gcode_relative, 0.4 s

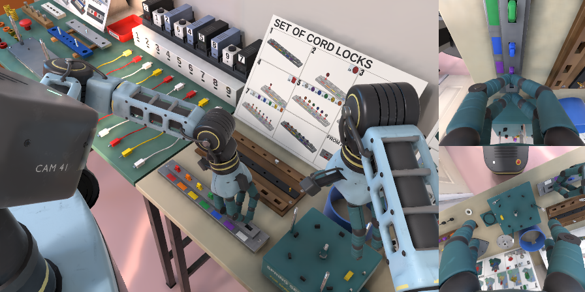R 471 55 249, 0 0 -100, 0 100 0, 112, tips 19 -66 131, 19 66 131, -19 66 131, -19 -66 131. L 383 235 52, 13 -31 -94, 93 37 0, 0, tips 18 4 130, 19 -6 131, -19 -5 131, -19 6 131. Base. Camera 158 -196 791, 26 63 -73, 92 -40 -2

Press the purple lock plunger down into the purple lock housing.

T2 G91 G1 X0.2 Y-0.2 Z9.8
T2 M100 (thumb) -0.8 15.6 8.2
T2 M100 (index) 0.0 -21.7 12.3
T2 M100 (middle) 0.0 -22.3 12.4
T2 M100 (ring) 0.0 22.3 12.3
